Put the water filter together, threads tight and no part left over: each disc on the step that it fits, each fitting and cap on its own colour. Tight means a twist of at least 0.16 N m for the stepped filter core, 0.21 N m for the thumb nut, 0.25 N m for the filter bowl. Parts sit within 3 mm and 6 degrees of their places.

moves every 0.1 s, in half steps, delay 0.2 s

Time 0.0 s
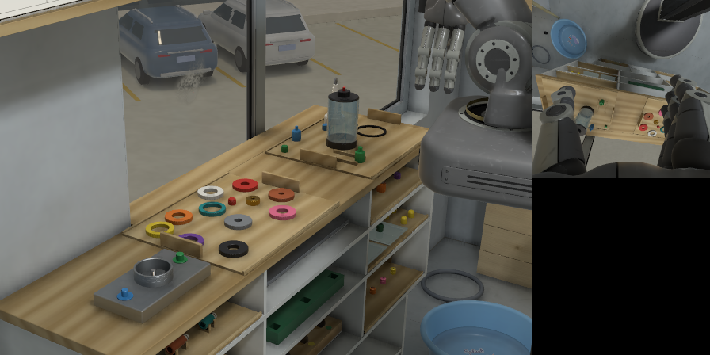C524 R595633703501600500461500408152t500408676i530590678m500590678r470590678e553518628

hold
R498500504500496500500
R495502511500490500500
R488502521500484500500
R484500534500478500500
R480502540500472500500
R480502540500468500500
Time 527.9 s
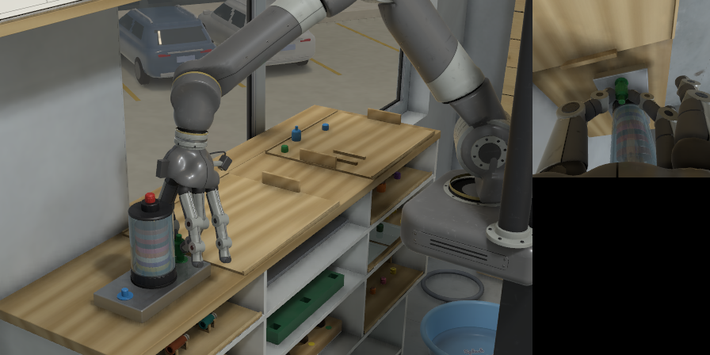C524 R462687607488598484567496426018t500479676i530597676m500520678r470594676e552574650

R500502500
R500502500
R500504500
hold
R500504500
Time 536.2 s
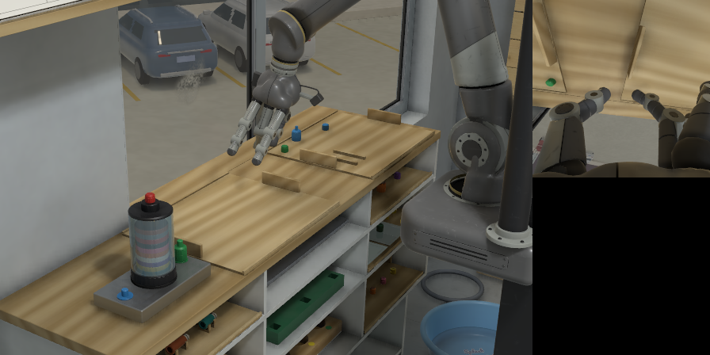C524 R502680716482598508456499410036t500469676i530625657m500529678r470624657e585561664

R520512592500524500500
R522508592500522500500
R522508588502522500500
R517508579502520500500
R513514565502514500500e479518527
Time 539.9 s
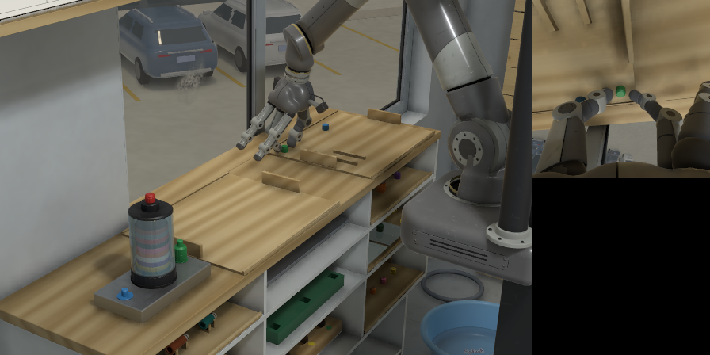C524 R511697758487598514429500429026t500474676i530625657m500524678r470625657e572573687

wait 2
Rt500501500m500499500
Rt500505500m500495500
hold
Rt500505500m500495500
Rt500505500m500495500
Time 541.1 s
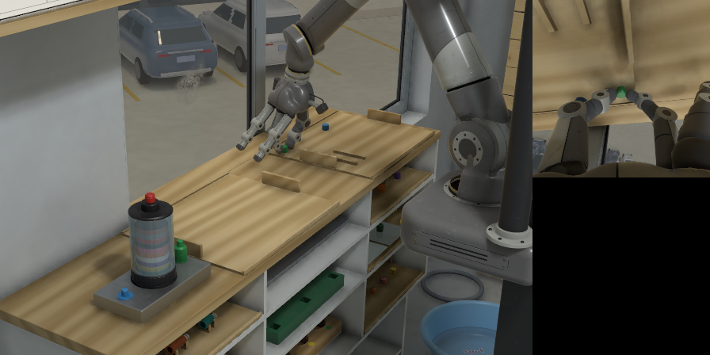C524 R511697758486598514430500429015t500480676i530625657m500518679r470625657e572573687

Ri500492506m500489496r500492506
Rt500507498i500492506r500492506
Ri500492506r500492506
Ri500492505r500492505
Ri500492505r500492505
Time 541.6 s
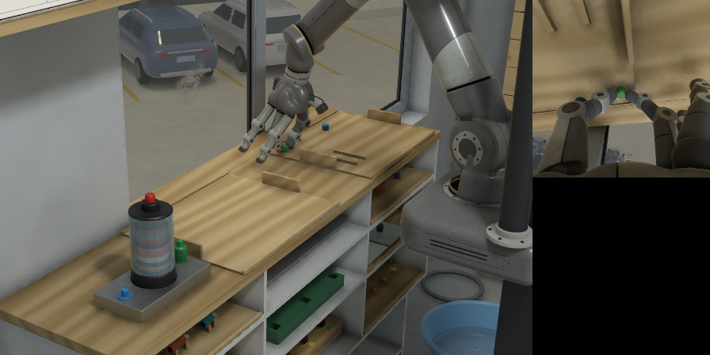C524 R511697758487598514430500429012t500480675i530614666m500516677r470613666e571573687

Ri500492505m500490497r500492505
Ri500492505r500492505
Ri500492504r500493504
hold
hold
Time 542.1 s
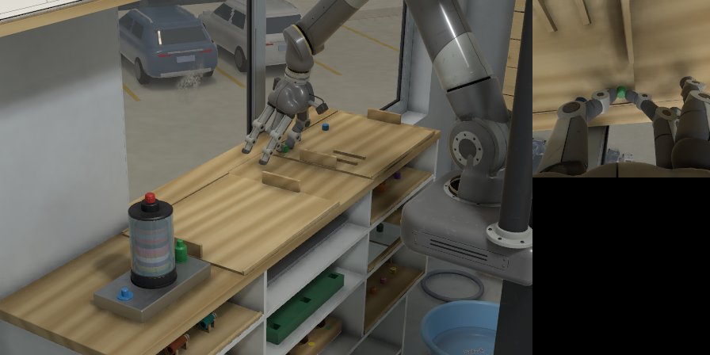C524 R511697758486598514430500429012t500481675i530601674m500516678r470601674e571573687

R500494500i500496501r500498500
R500486498
R502474498r500498501
R504462498r500498501
R504454496
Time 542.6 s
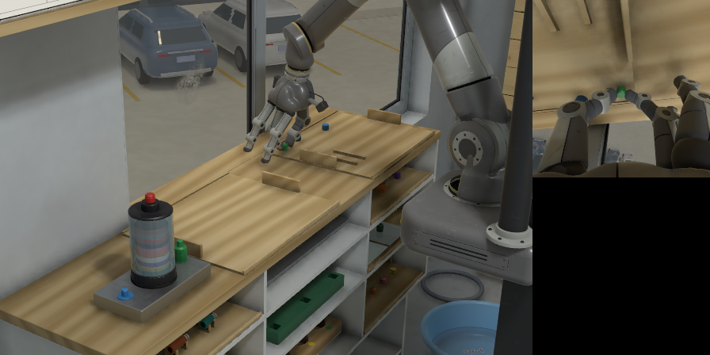C524 R511694758486598514430500429012t500481675i530594676m500516678r470597675e573572685

R501452494
R496456482500496500500
R492464467498492500500
R486474447500488500500
R480482432500484500500
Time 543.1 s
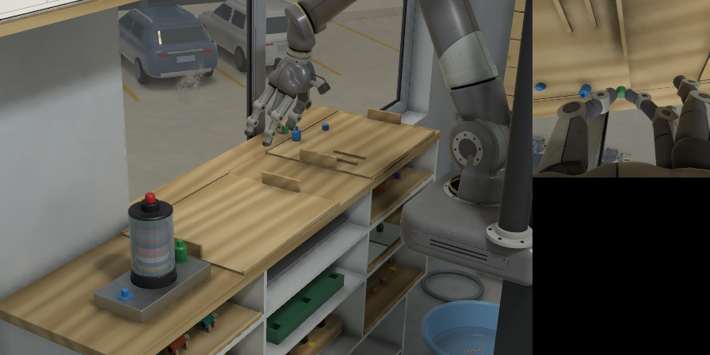C524 R511683755486598514431500428011t500481675i530594676m500516678r470595676e576568681

R479488420500482500500
R480490412500480500500
R482492407498480498500
R480492408498480498500
R478492412500480500500
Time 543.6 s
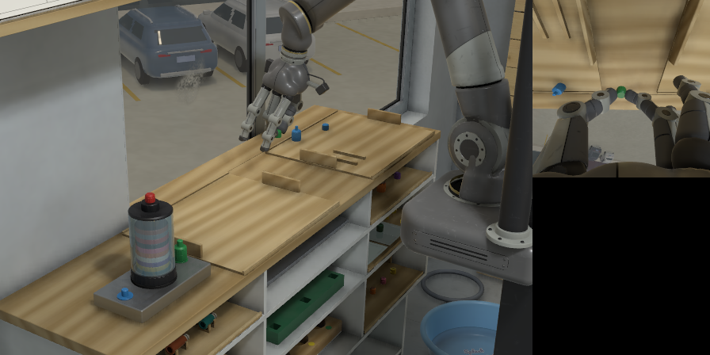C524 R507679733483598511444500417011t500481675i530594676m500516678r470595676e582563671

R474492410500478500500
R474492410498478500500
R474492408498478500500t500508497
R474492408498476500500
R474492410500474500500
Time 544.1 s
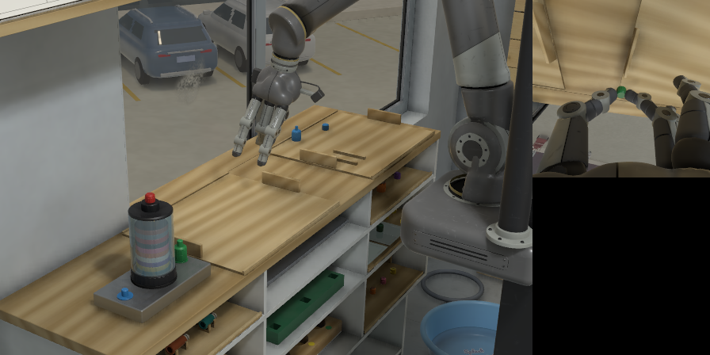C524 R500676708482598508462500407011t500481675i530594676m500516678r470595676e587560662

R472496409500472500500
R471498403498470500500
R471498401498468498500
R473500404498468500500
R473500406498466500500
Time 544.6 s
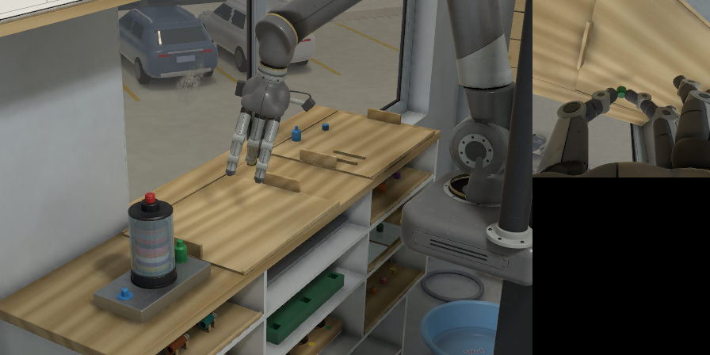C524 R493675681481598503488500401011t500481675i530594676m500516678r470595676e588559656

R474498408500466500500
R470498409500466500500
R469500405498466500500
R469504405498466500500
R469502407498466500500
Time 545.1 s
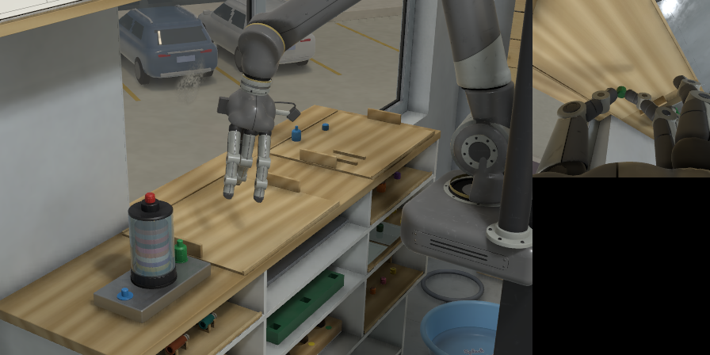C524 R486675655481598497521501402011t500481675i530594676m500516678r470595676e585559654

R470502411498468500500
R469502417498470502500
R465504425500474502500
R465508436500478500500
R465512442498480500500e455518493
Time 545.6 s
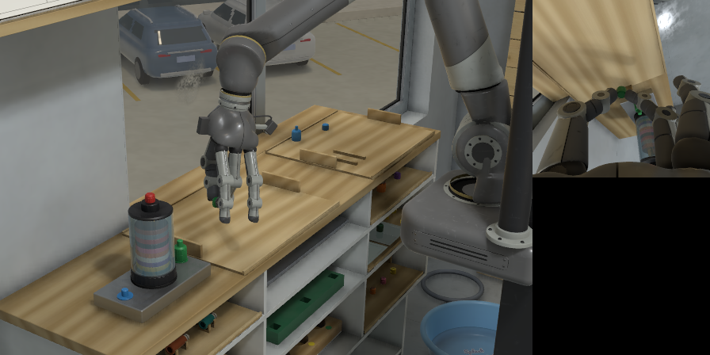C524 R478676630483598491550500413011t500481675i530594676m500516678r470595676e576562653

R466512447498482500500
R468508451500484502500
R471506457500488502500
R476506466498492500500
R479504474498496500500
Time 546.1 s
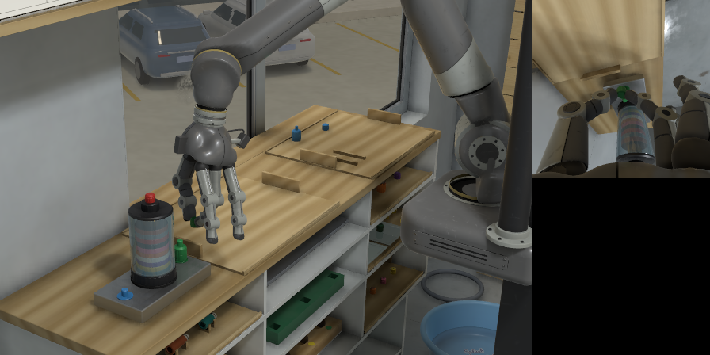C524 R468678614486598488564500424011t500481675i530594676m500516678r470595676e563567651

R482504482500498502500
R486506483
R490506487
R493504493
hold
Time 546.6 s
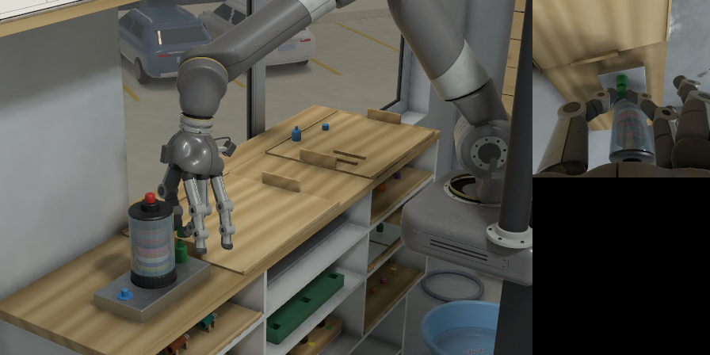C524 R463680608486598487567500426011t500481675i530594676m500516678r470595676e556571650

R498498500
hold
R500500500
hold
hold
hold
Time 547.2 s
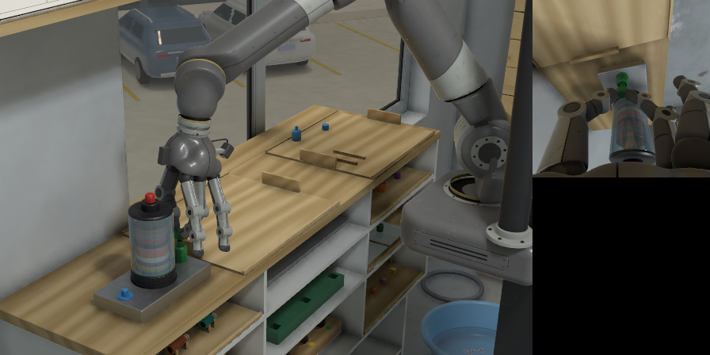C524 R462680607485598487567500426011t500481675i530594676m500516678r470595676e555572649

hold
R502500498
R502502498
R502502498
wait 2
R500502500
hold
R500502500
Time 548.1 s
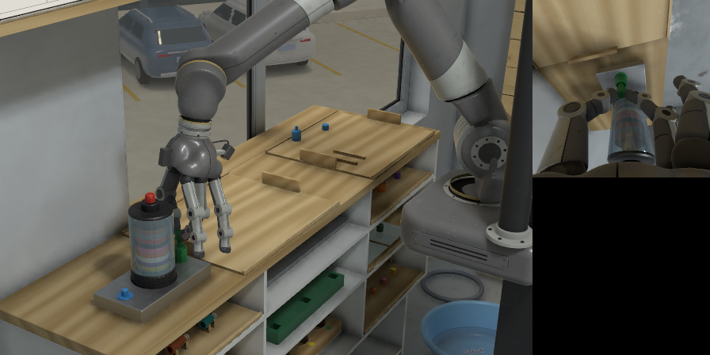C524 R463681607485598487567500426011t500481675i530594676m500516678r470595676e555572649

R500502500
hold
R500502502
R500504500
R502504500
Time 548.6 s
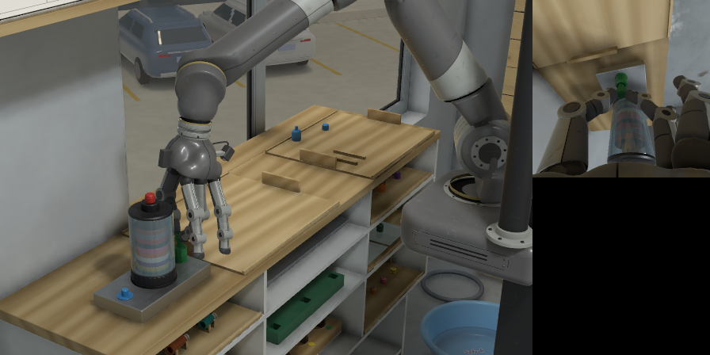C524 R463681607485598487567500426011t500481675i530594676m500516678r470595676e555572649

R502504500
R500502500
R500504500
hold
R502502500
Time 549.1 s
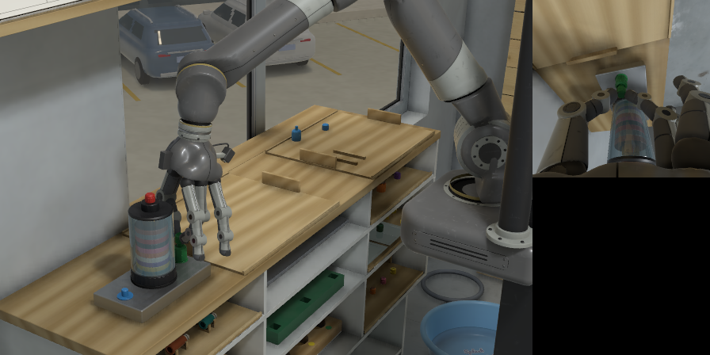C524 R463682607485598487567500426011t500482675i530594676m500516678r470595676e555572649

R500502500
R500502500
R500502500
R500502500
R500504498
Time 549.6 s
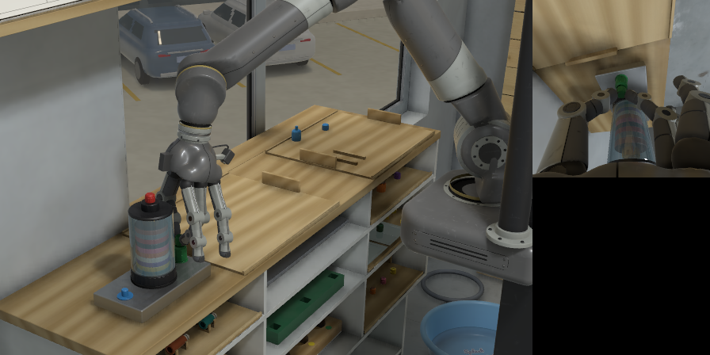C524 R463683607486598487567500426011t500482675i530594676m500516678r470595676e554572649

R500504500
R500504500
R500504500
R500504500
hold
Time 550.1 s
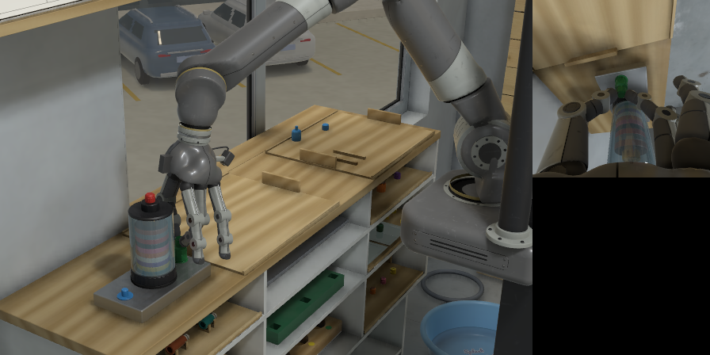C524 R463684607485598487567500426011t500482675i530594676m500516678r470595676e554573649

R500500500
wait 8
R500502500
hold
R502502500
R502504500
hold
R502504498
R502506498
hold
R502506500
R502508500
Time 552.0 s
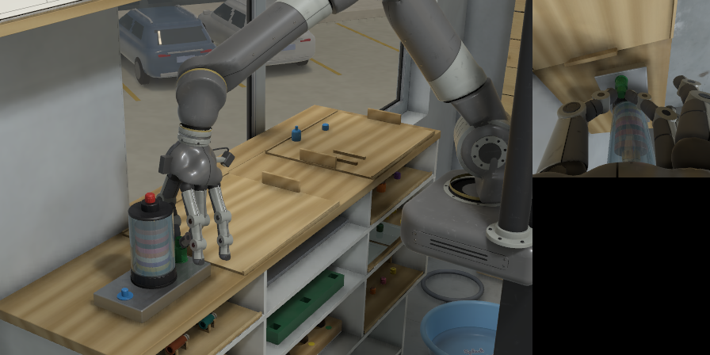C524 R463684607485598487567500426011t500482675i530594676m500516678r470595676e554573649

hold
hold
Rt500508497i500502500m500487495r500501500
Rt500513495m500480491r500501499
Rt500514495i500501500m500478491
Ri500499500m500479491r500499500
R502508500
R502510500
hold
R502512500
hold
R502512500
R502514500
hold
R502514500
R502516500
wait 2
R500500500
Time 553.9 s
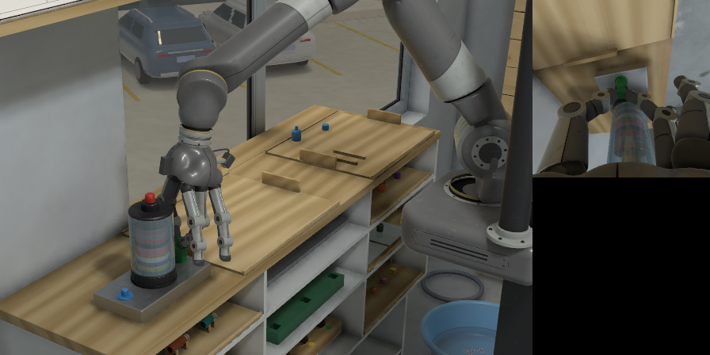C524 R463685607485598487567501426010t500482675i530595676m500515677r470595676e554573649

hold
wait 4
R502502500
hold
R500500500
R500498500
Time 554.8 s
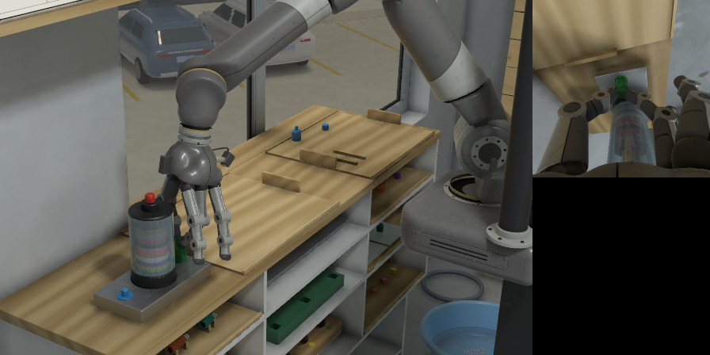C524 R463684607485598487567500426010t500482675i530595676m500515677r470595676e554573649

R500496500
R500494502
hold
Rt500515494
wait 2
Rt500507497m500489496
R500498500t500499500m500499500
Rt500498500m500501500
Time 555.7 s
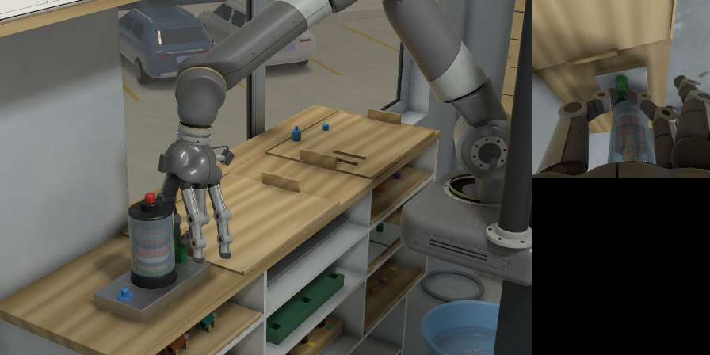C524 R463683607485598487567500426010t500482675i530595676m500516678r470595676e554572649

Rt500497500m500502500
Rt500496500m500503499
Rt500492500i500508496m500508500r500508496
Rt500490500i500519490m500510500r500519490
Ri500520489r500520488
Ri500516489m500505500r500518488
Ri500512490r500513490
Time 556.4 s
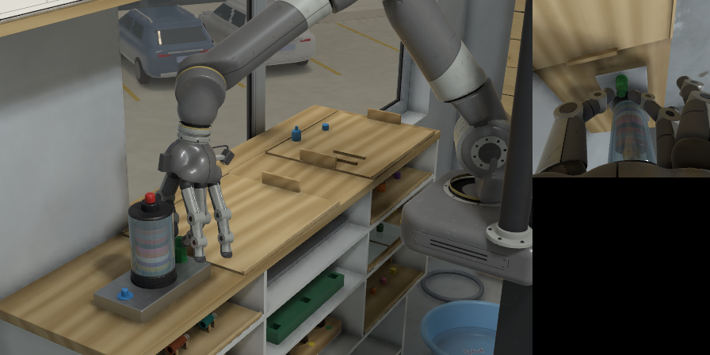C524 R463683607485598487567500426026t500475676i530603672m500523678r470603672e554572649

Ri500509493r500509493
Ri500507495r500505496
hold
Rr500501499
hold
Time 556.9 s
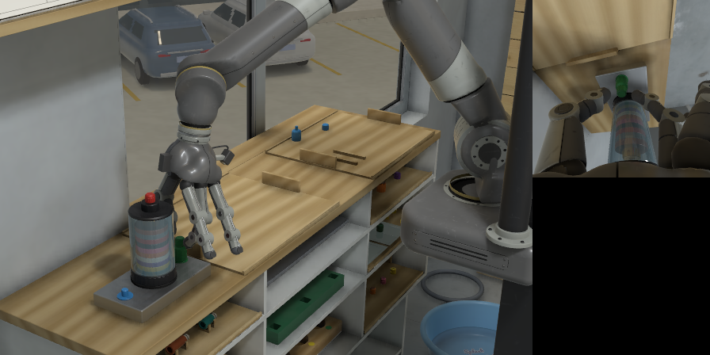C524 R463683607485598487567500426035t500470676i530624657m500528678r470624658e554572649

R502496502
R504488504
R513484511
R522482518
R533482526500502500500
R542484536
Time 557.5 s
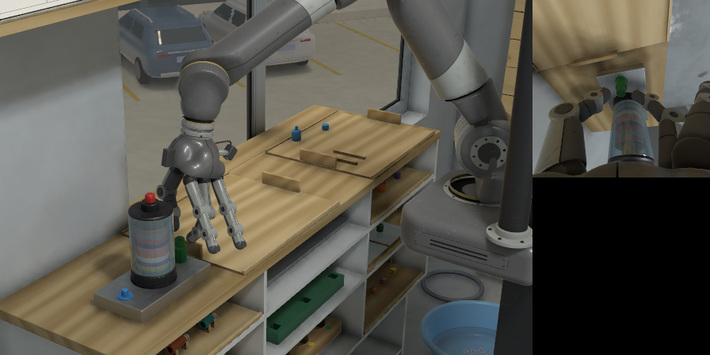C524 R465681609485598487567500426035t500470676i530624657m500528678r470624657e556571650

R546486549500506498500
R545488561500510498500
R542492574500516498500
R538494584500524498500
R532494591500528498500
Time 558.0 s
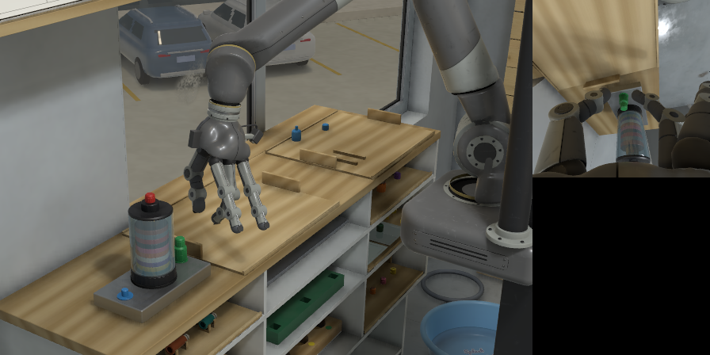C524 R476677622485598488562500421035t500470676i530624657m500528678r470624657e569564652

R531496593502528498500
R531498595502530498500
R533498597502530498500
R533500597500530498500
R531502593500530498500
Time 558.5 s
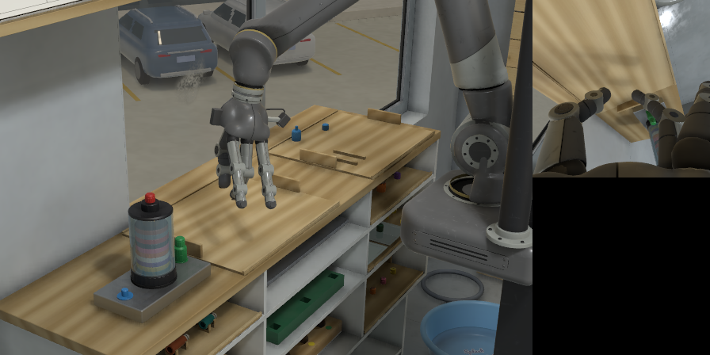C524 R485676648483598493538500408035t500470676i530624657m500528678r470624657e581560654

R530502591502528498500
R533498593502530498500
R533498595502530498500
R531500595502530498500
R527500596502530498500
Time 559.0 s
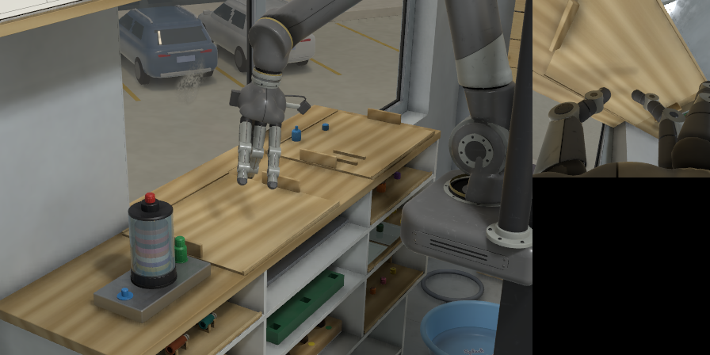C524 R493676674483598497510499401035t500470676i530624657m500528678r470624657e587559656

R525502596500528498500
R527504598500526500500
R527502596502524500500
R529500593502522498500
R526502592502522498500
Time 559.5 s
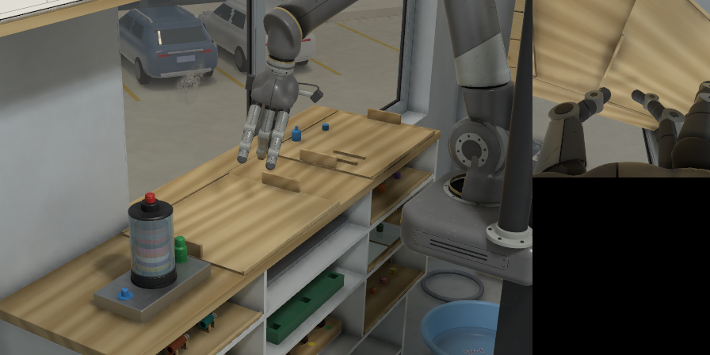C524 R500676702483599502483499401035t500470676i530624657m500528678r470624657e588559660

R525506594502520500500
R525508594500518500500
R527510594500516498500
R525510594502516498500
R525508594502516500500
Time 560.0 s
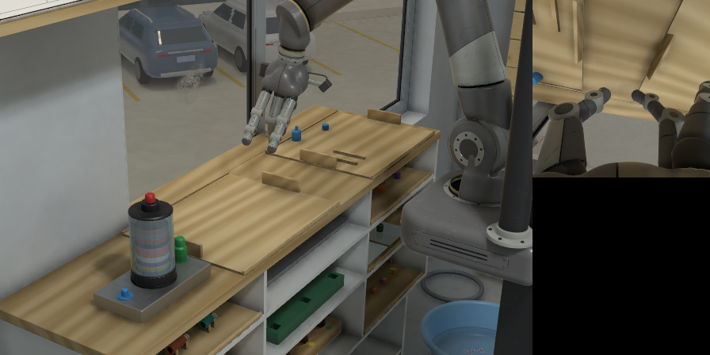C524 R507678728485599504464499407035t500470676i530624657m500528678r470624657e584562669

R526508590500514500500
R526506592500516500500
R522504592502516500500
R520504586502514500500
R519506580502514500500e480524538
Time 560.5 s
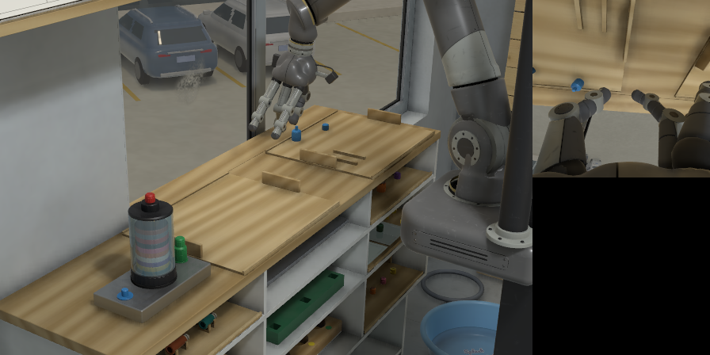C524 R514680754487599506451499413035t500470676i530624657m500528678r470624657e580567681

R518508570500512500500
R514510557502510500500
R513514543502506500500
R510516531
R506518521500502500500
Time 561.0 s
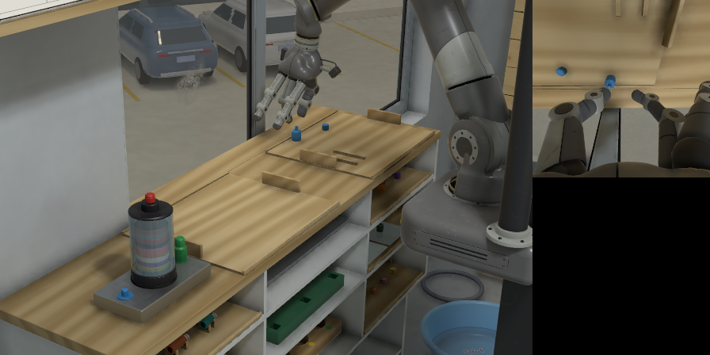C524 R518682774489599508441500419035t500470676i530624657m500528678r470624657e575574692

R504516516
R503514510
R503510508
R502506504
hold
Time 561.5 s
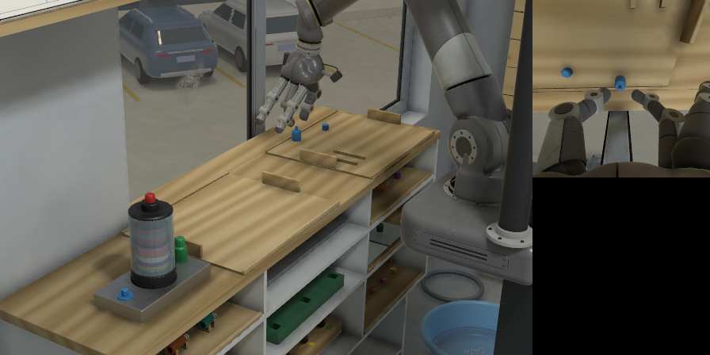C524 R520686779489599508440499420035t500470676i530624657m500528678r470624657e574577697

hold
hold
R500502500t500501500m500497500
R498506500t500505499i500498502m500492498r500496503
R498510502t500502500i500500499m500497500r500499500
R498512502t500500501m500501500r500501499
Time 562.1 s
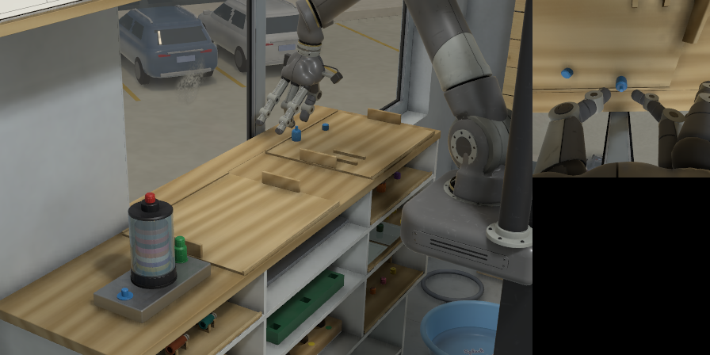C524 R520687779489599508440500420034t500470676i530624657m500527678r470624657e574578698

R500514500t500499501m500504501
R500514500i500505496
R500516500i500505496
R500516500
R500514500
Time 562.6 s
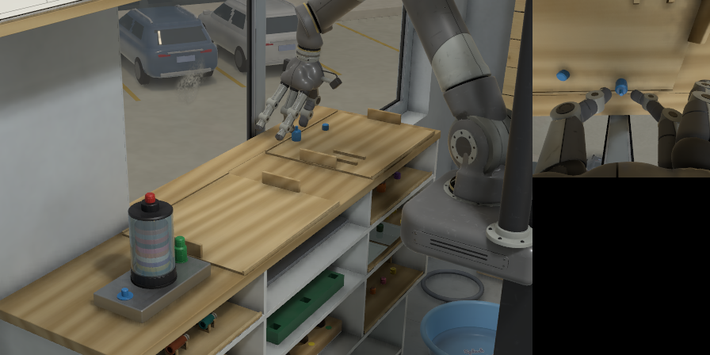C524 R520691779489599508440500420032t500471676i530621660m500527678r470625657e573579699

R500512500
R500510500
R500508500
hold
R500502500
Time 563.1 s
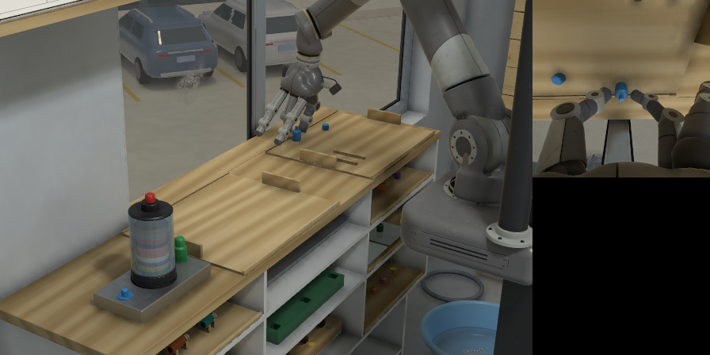C524 R519695779489599508440500420033t500471676i530625657m500527678r470625657e573580700

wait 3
Rt500506500m500496500
hold
Rt500506500m500495500
Rt500506500m500496500
Rt500506500m500496500
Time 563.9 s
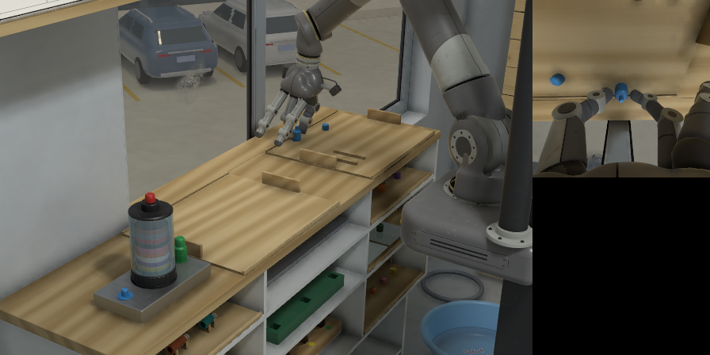C524 R519695779489599508440500420027t500474676i530625657m500525678r470625657e573580700

Rt500501500m500499500
Rt500505498i500499501m500492497r500498502
Rt500509496i500495504m500484494r500493506
Rt500513494i500492507m500479491r500493506
Rm500480492r500492506
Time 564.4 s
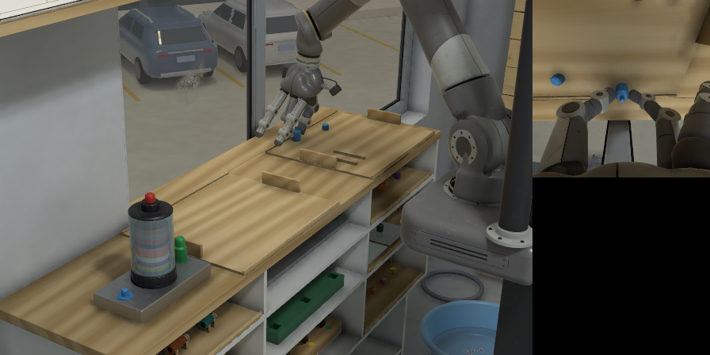C524 R519695779489599508440500420020t500479676i530624657m500522678r470624658e573580700

Rt500513495i500492506m500479492r500492506
Ri500492506r500492506
Ri500492506r500492505
Ri500492505r500492505
Ri500494504r500492505
